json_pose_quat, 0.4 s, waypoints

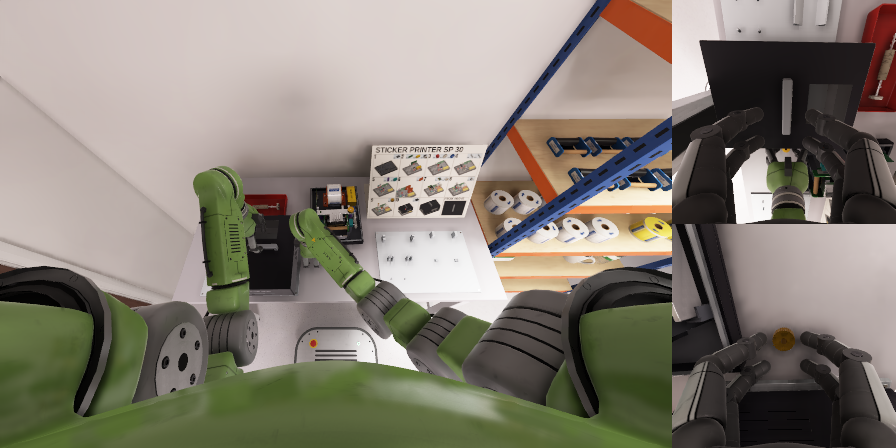R 421 90 15, 0 0 -100, -100 0 0, 36, tips 19 -26 147, 18 26 147, -18 27 147, -18 -25 146. L 408 254 197, 0 0 -100, 100 0 0, 46, tips 18 31 147, 18 -31 147, -18 -31 146, -18 31 147. Base. Head 0 60. Camera 99 2 827, 50 0 -87, 0 -100 0
{"right": {"position": [0.421, 0.090, 0.015], "rotation": [0.001, -0.709, 0.705, -0.001], "gripper": 0.036, "thumb": [0.019, -0.026, 0.147], "index": [0.018, 0.026, 0.147], "middle": [-0.018, 0.027, 0.147], "ring": [-0.018, -0.025, 0.146]}, "left": {"position": [0.408, 0.254, 0.197], "rotation": [0.001, 0.706, 0.709, 0.001], "gripper": 0.046, "thumb": [0.018, 0.031, 0.147], "index": [0.018, -0.031, 0.147], "middle": [-0.018, -0.031, 0.146], "ring": [-0.018, 0.031, 0.147]}, "base": [0.000, 0.000, 0.000], "head": [0.002, 1.048]}

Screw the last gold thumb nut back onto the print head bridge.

{"right": {"position": [0.421, 0.089, 0.015], "rotation": [-0.001, -0.706, 0.708, -0.002], "gripper": 0.022, "thumb": [0.019, -0.018, 0.147], "index": [0.018, 0.018, 0.147], "middle": [-0.018, 0.018, 0.147], "ring": [-0.018, -0.017, 0.147]}, "left": {"position": [0.409, 0.253, 0.197], "thumb": [0.018, 0.030, 0.147], "index": [0.018, -0.031, 0.146], "middle": [-0.018, -0.032, 0.146], "ring": [-0.018, 0.032, 0.147]}}
